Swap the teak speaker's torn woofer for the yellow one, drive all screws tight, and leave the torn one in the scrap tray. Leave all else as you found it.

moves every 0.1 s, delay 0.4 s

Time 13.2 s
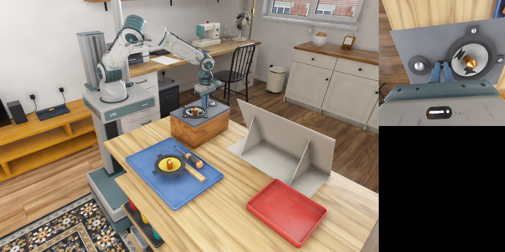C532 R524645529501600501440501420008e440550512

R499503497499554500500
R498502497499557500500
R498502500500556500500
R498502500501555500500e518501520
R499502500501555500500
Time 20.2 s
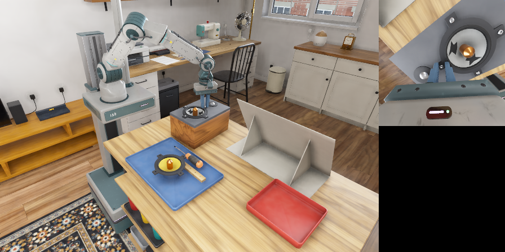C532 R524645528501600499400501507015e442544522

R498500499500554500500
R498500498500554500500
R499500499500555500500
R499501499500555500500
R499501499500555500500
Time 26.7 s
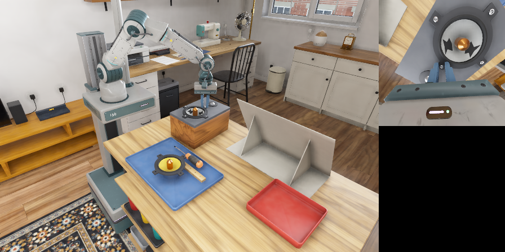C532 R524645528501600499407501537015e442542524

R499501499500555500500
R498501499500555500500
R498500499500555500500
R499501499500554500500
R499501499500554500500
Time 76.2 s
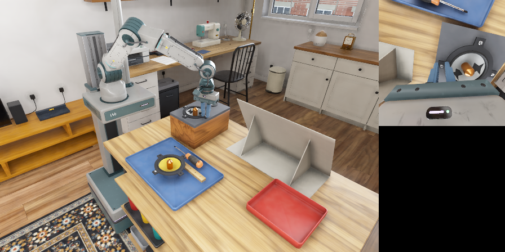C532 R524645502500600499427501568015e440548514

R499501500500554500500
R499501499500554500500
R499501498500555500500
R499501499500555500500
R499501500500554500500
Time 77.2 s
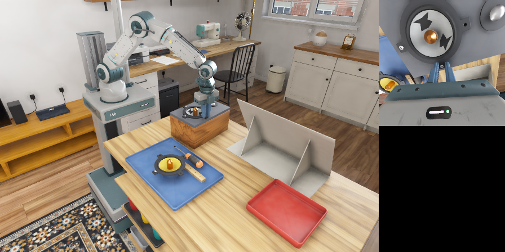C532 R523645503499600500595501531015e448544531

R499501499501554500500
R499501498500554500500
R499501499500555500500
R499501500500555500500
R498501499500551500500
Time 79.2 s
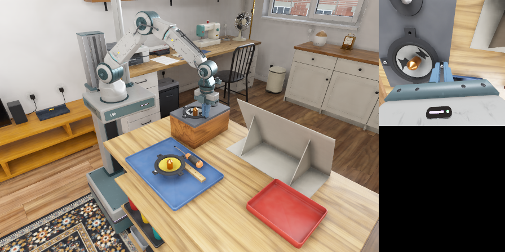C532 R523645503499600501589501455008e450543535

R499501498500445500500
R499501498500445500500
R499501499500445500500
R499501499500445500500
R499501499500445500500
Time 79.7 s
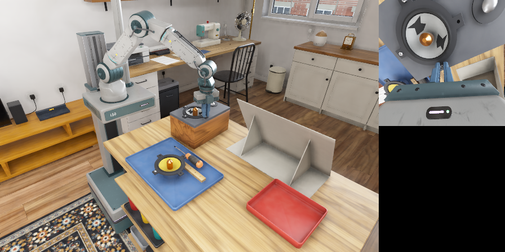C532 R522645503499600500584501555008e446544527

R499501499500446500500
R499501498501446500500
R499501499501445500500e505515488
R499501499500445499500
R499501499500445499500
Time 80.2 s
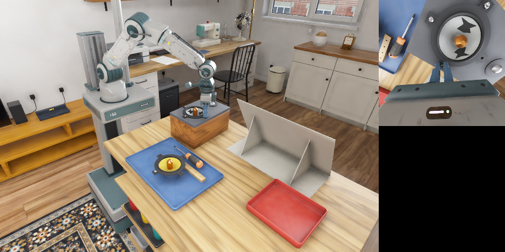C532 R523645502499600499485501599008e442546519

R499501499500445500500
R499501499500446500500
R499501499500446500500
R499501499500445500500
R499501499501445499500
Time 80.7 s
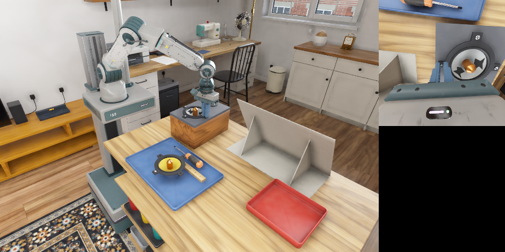C532 R524645503501600499411501546008e439550511

R499502499501445499500e509519490
R499502499500449500500
R499502499500469500500
R499502499500493500506
R499502499500521500500
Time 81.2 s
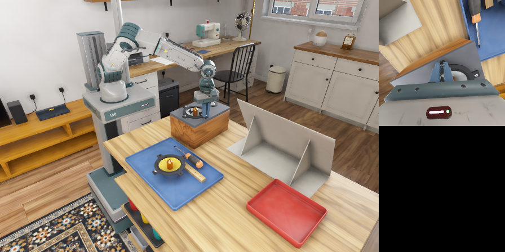C532 R524645503501600500422501438008e436556503

R499501499500544499500
R499500500500554499500
R499500500501555500500e519497518
R499501499501555500500
R498501499500555500500
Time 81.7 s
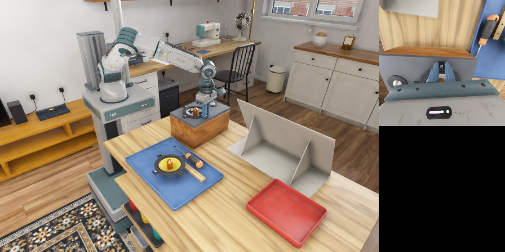C532 R524645503501600500424501435014e436556503

R498500500500555500500
R499501499500554500500
R499501499500554500500
R498501499500555500500
R498500500500555500500
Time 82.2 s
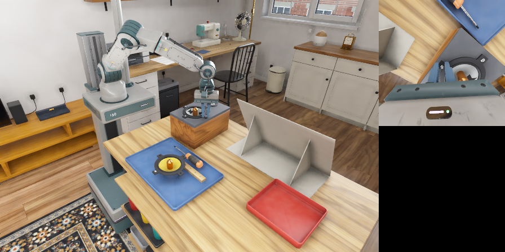C532 R524645503501600499406501533014e439550511

R499501500501555500500
R499501499501554500500e518503517
R499501499500554500500
R498501499500555500500
R499501499500555500500
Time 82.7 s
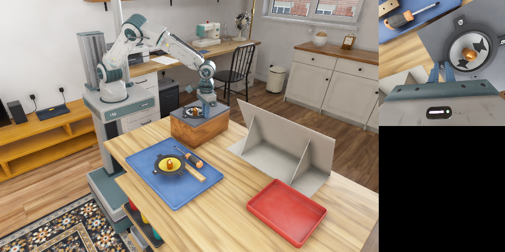C532 R523645502500600499481501598014e443546520

R499500499500555500500
R499501499501555500500
R498501499501554500500
R498501499500554500500
R499501499500555500500
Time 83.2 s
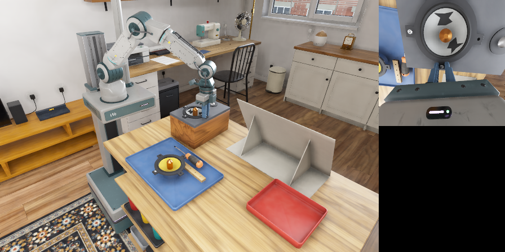C532 R523645502499600499575501566014e446544528

R499501499500555500500
R499501499500554500500
R499500499500554500500e516508518
R499500499500555500500
R499501499500551500500
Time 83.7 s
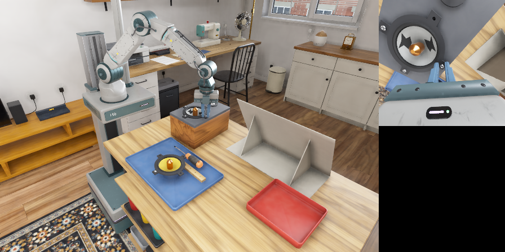C532 R523645503499600501595501468014e450543535

R499501500500532500500
hold
hold
hold
R499502499500477500493
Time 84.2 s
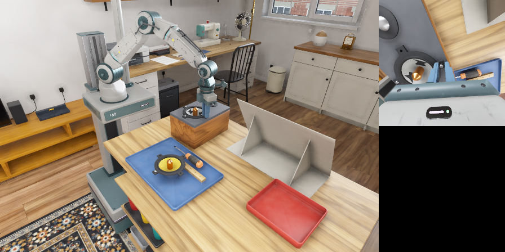C532 R523645504500600501525501403014e454544542

R499502499500454500500
R498501498500445500500
R498501498500445500500
R498501498501445500497
R499501498501445500500
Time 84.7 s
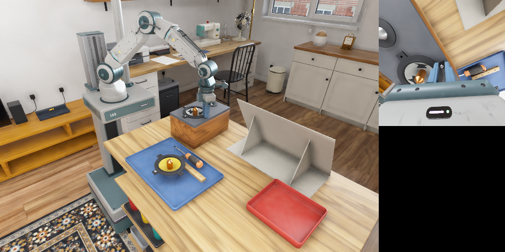C532 R523645504500600501546501411009e452544539

R499501498500445500500
R499501498500445500500
R499501498500446500500e503509488
R499501498500446499500
R499501498500445499500
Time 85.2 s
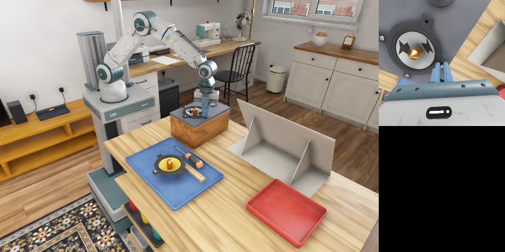C532 R522645503499600501600501495008e449543532

R499501498500445500500
R499501498500445500500
R499501498500445500500
R499501498500445500500
R500501498500446500500
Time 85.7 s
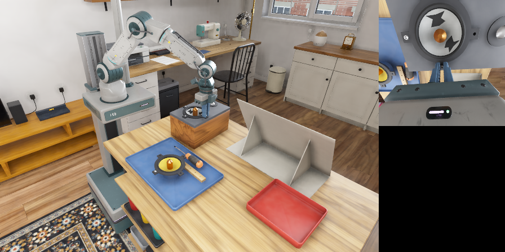C532 R523645503499600499555501584008e444545523

R500502498500446499500
R500502499500445499500
R499502499500445500500
R499502499500445500500
R499502499500445500500e508518488
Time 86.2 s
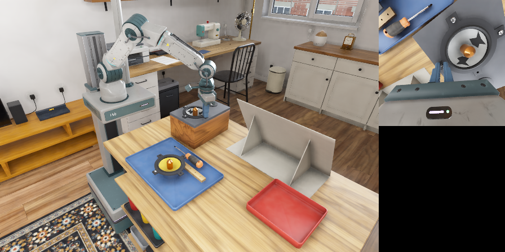C532 R523645502500600499455501590008e441548515

R499502499500445500500
R499502499501446500500
R499502500501446500500
R499502500500445500500
R499501499500449500500
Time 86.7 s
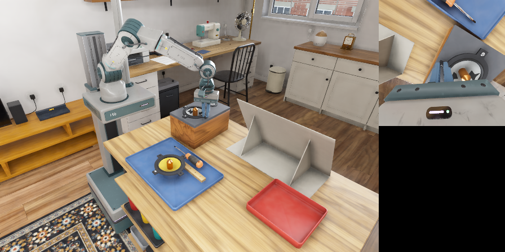C532 R524645503501600499400501496008e437553507

R498501499500468500500
R498500500
hold
hold
hold
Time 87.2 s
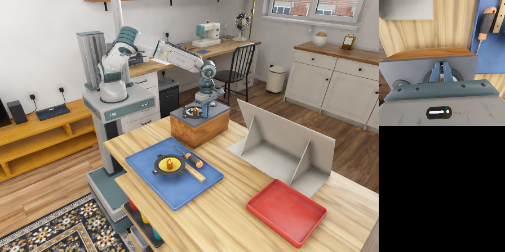C532 R524645503501600500441501419008e435558501

R498490499
R497479499
R494470496
R490469490501501500500
R478479479501509500500
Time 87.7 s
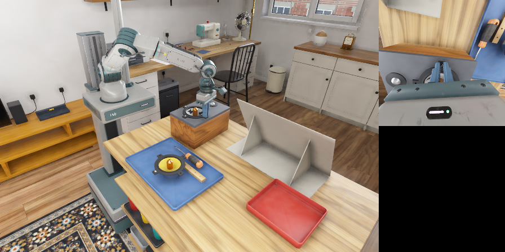C532 R524643503501600500442501419008e435557501

R466491468500520500500e486491499
R461498462500532500500
R461501462501541500500
R461502463500545500500
R462503463500546500500
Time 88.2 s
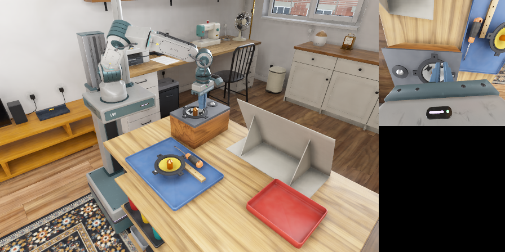C532 R515630495501600500430501428008e425549502

R463506463500546500500
R464510463500545500500
R463515465500545501500
R462520467500545501500
R468527471500545500500
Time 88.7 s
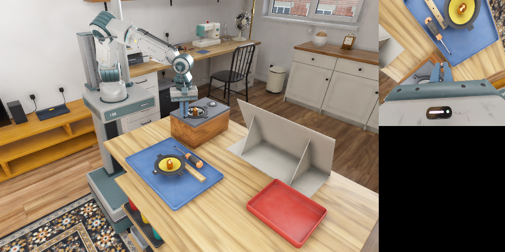C532 R492632473502600499401502513008e412543503

R475531476500546500500
R481532481500546500500
R485531484500545500500e517508498
R489528489500545500500
R492525492500544500500
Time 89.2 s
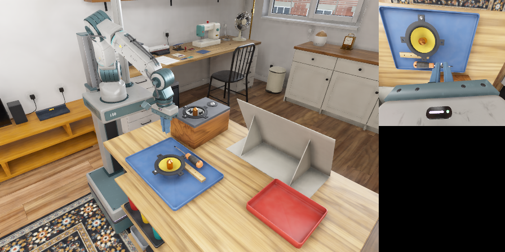C532 R476643458500600499439501579008e409543501

R497520497500536500500
R499515498500526500500
R499509499500514500500
R500504499
hold
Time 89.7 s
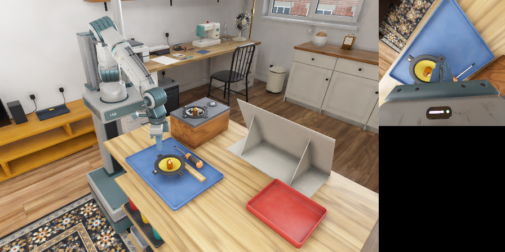C532 R471657453500600499515501599008e414547499

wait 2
R498503499
R497505499
R497507498
R498507498
R499507498
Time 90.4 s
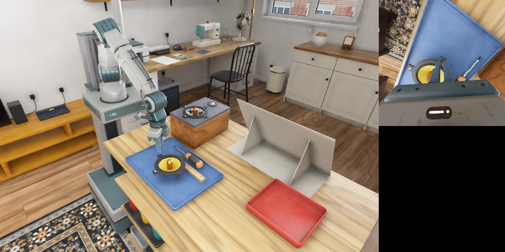C532 R470660453500600499527501596008e416548499

R499505499
R499503499
R499503499
R499504499
R499501499
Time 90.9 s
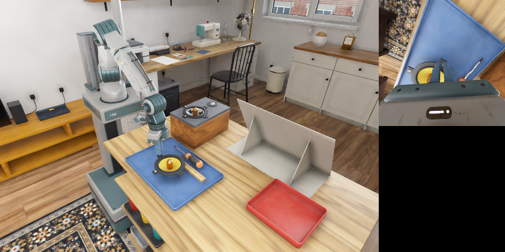C532 R470662453499600499527501596008e416549498

hold
hold
hold
hold
hold
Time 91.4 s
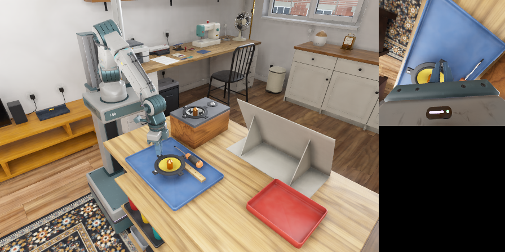C532 R470663453500600499527501596008e416550498

R500498500
R500496500
R500495499
R499497498
R499499498
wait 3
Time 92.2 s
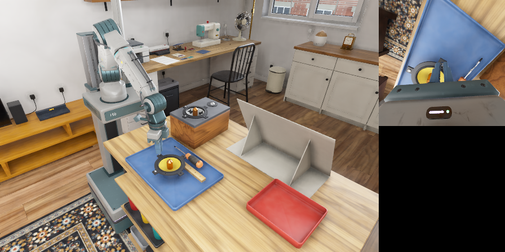C532 R470661453500600499527501596008e416549498

hold
hold
R500501500
hold
hold
R499502499
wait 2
R499502499
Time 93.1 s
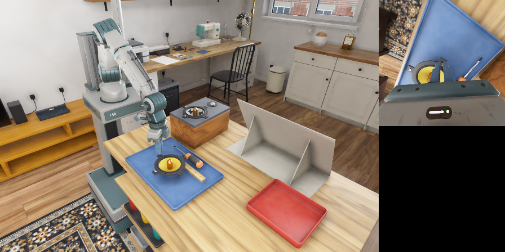C532 R470660453500600499527501596008e416548498

R499504500500500501500
R499505500
R500505500
R500504499
R499504499
hold
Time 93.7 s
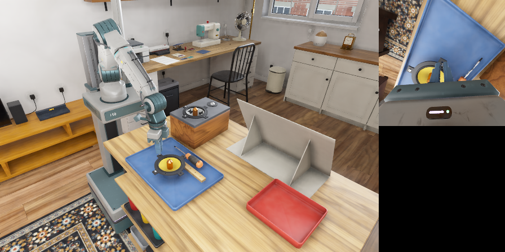C532 R470661453499600499527501596008e417549498

R499503500
R500504499
R500505499
R499505499
R499505500
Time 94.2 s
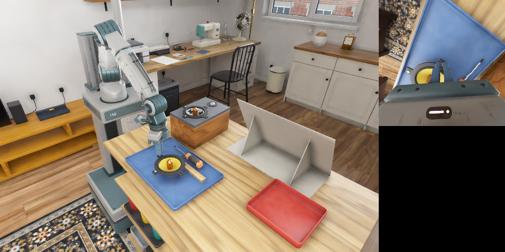C532 R470663453499600499527501596008e417550498

R499505500
R500505499
hold
R499502499500500500507
hold
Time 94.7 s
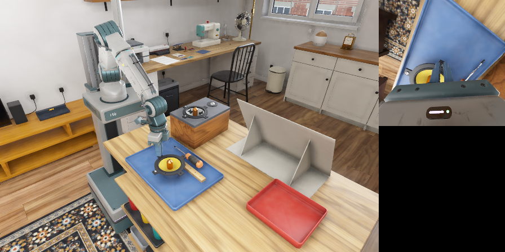C532 R470665453499600499527501596008e417551497

hold
hold
hold
hold
R500492500
